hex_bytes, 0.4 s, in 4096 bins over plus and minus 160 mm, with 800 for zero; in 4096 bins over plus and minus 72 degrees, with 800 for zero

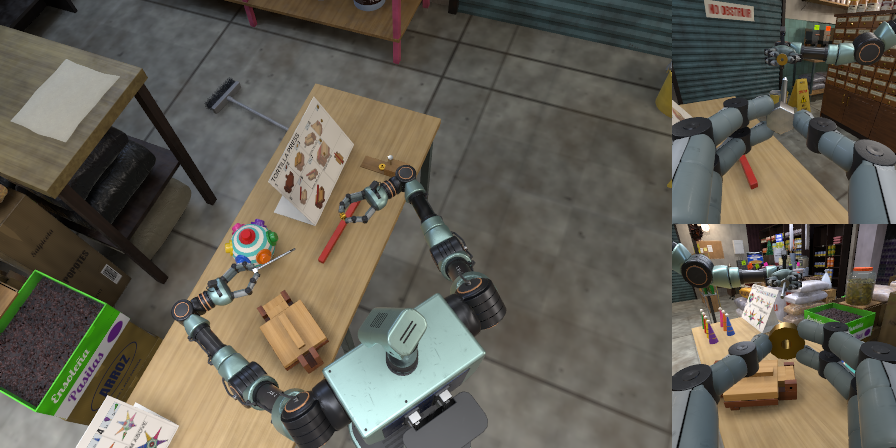R -128 1461 784, -84 0 -54, -54 0 84, 18, tips 0 -18 145, 12 19 146, -12 17 146. L -420 1460 599, 85 0 53, 53 0 -85, 14, tips 0 15 144, 12 -16 146, -12 -16 146. Base. Camera 1845, -10 88 46, 99 11 0

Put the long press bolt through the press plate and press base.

7FE8027FC8007FA7FFF878008008008008008008008008007FF7FD804800800800FFF80080080080080080080080080080ADB2814
